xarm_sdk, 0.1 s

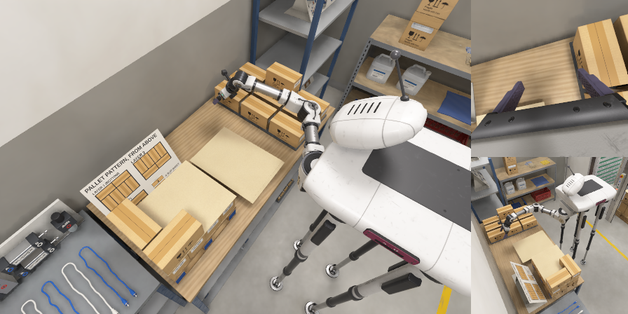R 899 -229 1064, 57 -2 -82, -3 -100 0, 107. Base. Camera 173 598 2081, 34 -45 -83, -79 -61 0
arm.set_servo_cartesian([899.0, -228.9, 1063.7, 179.9, -34.8, -1.7])
arm.set_gripper_position(828)
base.move(0.0, 0.0, 0.0)

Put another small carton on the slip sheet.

arm.set_servo_cartesian([917.0, -281.8, 1050.7, 179.0, -34.7, -1.7])
base.move(-0.2, -0.1, 0.0)
